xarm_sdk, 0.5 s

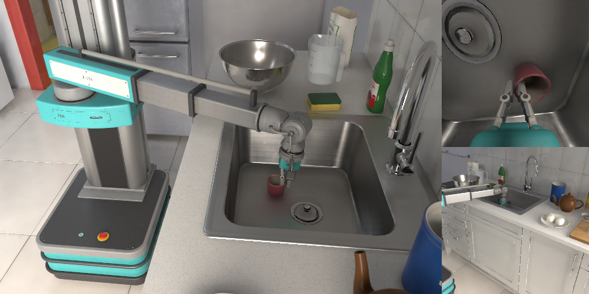R 394 762 781, 2 -8 -100, 0 -100 8, 4. Camera 1299 672 1537, -81 -9 -57, -10 99 -1
arm.set_servo_cartesian([393.5, 762.2, 781.1, 175.6, -0.9, 0.3])
arm.set_gripper_position(49)

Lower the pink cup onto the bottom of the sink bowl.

arm.set_servo_cartesian([393.5, 762.3, 777.4, 175.6, -0.9, 0.3])
arm.set_gripper_position(2)
